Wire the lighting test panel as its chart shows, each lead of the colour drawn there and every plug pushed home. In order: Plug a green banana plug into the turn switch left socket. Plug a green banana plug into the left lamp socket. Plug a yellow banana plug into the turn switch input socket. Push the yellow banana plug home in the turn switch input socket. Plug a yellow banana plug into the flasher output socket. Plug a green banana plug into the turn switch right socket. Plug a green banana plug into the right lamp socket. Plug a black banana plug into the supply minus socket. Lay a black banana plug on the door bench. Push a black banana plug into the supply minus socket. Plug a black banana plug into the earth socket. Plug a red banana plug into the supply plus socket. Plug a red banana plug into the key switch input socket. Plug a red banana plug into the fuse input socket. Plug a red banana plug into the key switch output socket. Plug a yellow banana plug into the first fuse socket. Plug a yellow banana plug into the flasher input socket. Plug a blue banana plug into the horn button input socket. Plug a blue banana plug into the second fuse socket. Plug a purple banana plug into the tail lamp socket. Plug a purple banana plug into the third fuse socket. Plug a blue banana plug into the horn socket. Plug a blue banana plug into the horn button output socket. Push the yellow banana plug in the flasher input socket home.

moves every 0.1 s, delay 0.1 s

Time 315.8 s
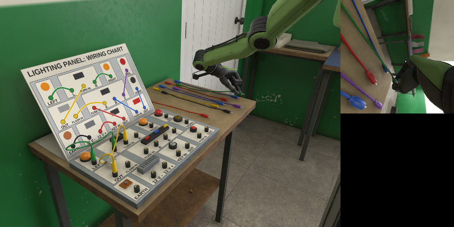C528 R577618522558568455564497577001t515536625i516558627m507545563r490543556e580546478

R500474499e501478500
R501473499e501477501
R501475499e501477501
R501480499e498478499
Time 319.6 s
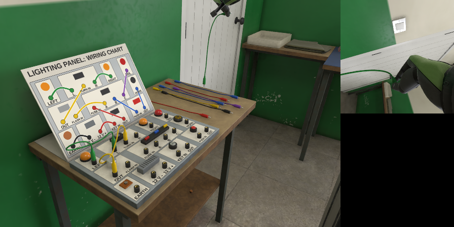C528 R555536536545563563456455577001t516536625i516558627m507545563r490543556e613489507

R486492486500491503500
R491495490499494502500
R495498495
hold
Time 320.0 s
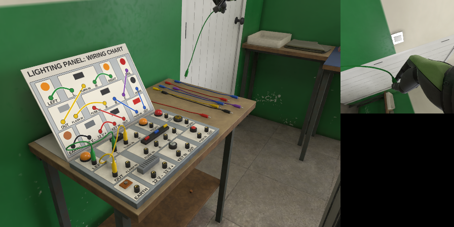C528 R549532531535565568448453572001t516536625i516558627m507545563r490543556e611483508

Rt500513496
R500500499
hold
hold
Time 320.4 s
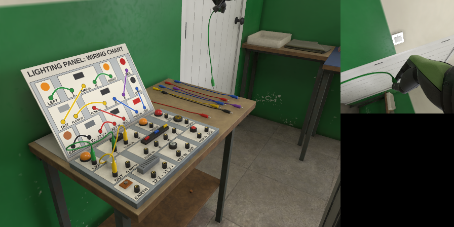C528 R549532531535565567448453572001t515536625i516558627m507545563r490543556e611484508

R496499497500498502500
R492499493499496503500
R488498488498493504500
R483497483497490505500
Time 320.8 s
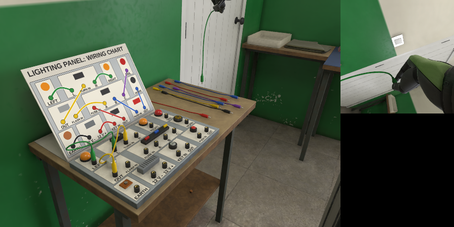C528 R547532529530567568447453570001t515536625i516558627m507545563r490543556e611483508

R479498478495488507500
R476501476493487508500
R475502475491486509500
R475502475490486509500
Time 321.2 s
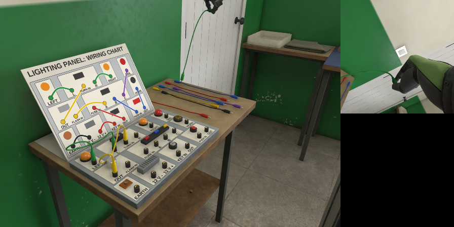C528 R537532519511575566440452564001t515536625i516558627m507545563r490543556e609480509

R477502475490487509500t502515495i503485494
R478504475489488509500t502517494i503482493
R477504474489488509500t503519493i504480492
R478503474488488508500t502513496i502488496m500500499e500502500
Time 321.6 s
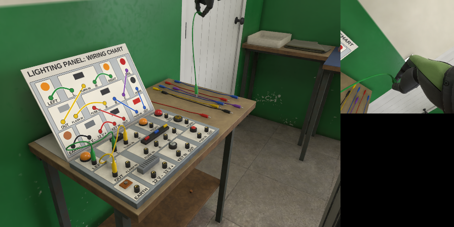C528 R526533508489584553434453559000t515536625i516558626m507545563r490543556e608477509

R479503473487488507500t502515495i501485495
R480503473487488507500t503517494i500483493e503506499
R482503473487488507500t503519493i502480492e495492501
R484504473486489506500t504521492i504478491e493487502
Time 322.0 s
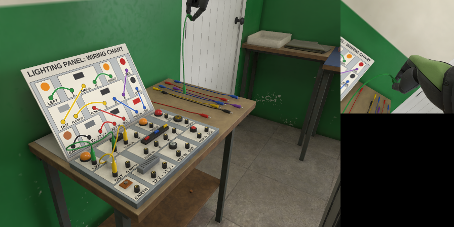C528 R517534496471590534429456555000t515536625i516558626m507545562r490543556e609479509

R485505473485489505500t504524490i504477490
R486505474485489505500t504525490i505476490
R488504474485489504500i504476489
R491504474485490503500t504523490
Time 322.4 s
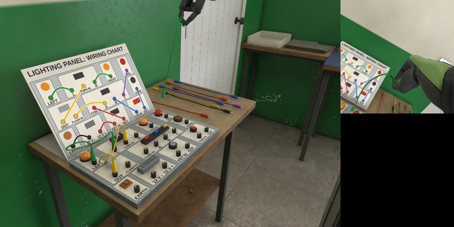C528 R510536483461592509424462552000t515537624i516558626m507545562r490543556e607475509

R493505474485490502500
R494505475485490502500t503520492i503479491
R496506476484489501500t504523491i504477490
R500506477484489500500t504524490i502476489
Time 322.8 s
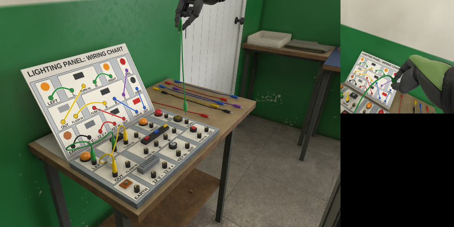C528 R507538471459589483417471548000t515537624i521557626m507545562r490543556e606474510

R503507479484490499500t506524491i500476489
R504509481484490498500t506521493i504480492
R506510483485490497500t505514496i502486496
R509510485485491496500t504513496i502489496
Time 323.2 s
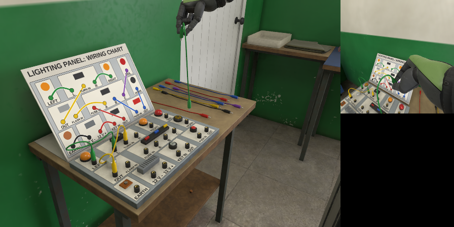C528 R509541461465583456410483540000t516536625i517557626m507545562r490543556e607475509

R511510487486492496500i501487496
R512509490488493496500t502512496
R511509493491495496500t501512496
R510508495493496497500
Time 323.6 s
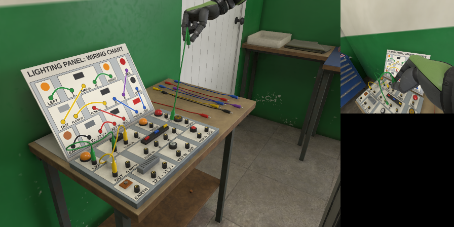C528 R514544456475574438405495531000t518536625i516558627m507545562r490543556e608476509

R508506497495497498500
R505503498497498498500
R504502498498499498500
hold
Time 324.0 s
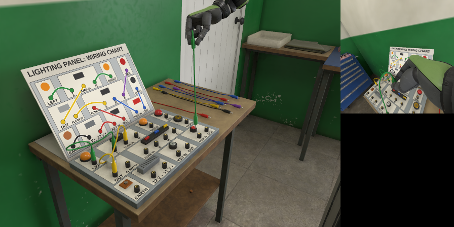C528 R517547454480571432404500528000t517536625i516558627m507545562r490543556e609477509

hold
Rt500512496
hold
hold
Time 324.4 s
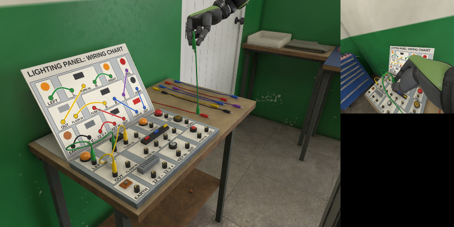C528 R518547454481570431404501528000t517536625i516558627m507545562r490543556e608477509

hold
hold
hold
hold
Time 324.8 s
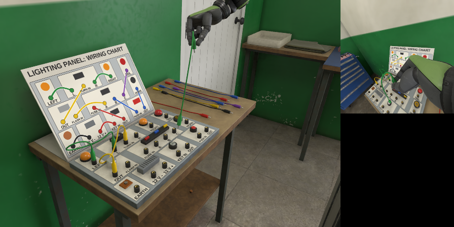C528 R518547454481570431404501528000t517536625i516558627m507545562r490543556e608477509

hold
hold
hold
hold
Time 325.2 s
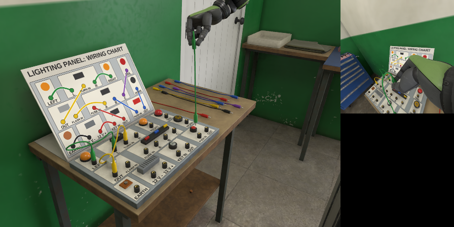C528 R518547454481570432404501528000t517536625i516558627m507545562r490543556e608477509

hold
hold
Rt500512496
hold
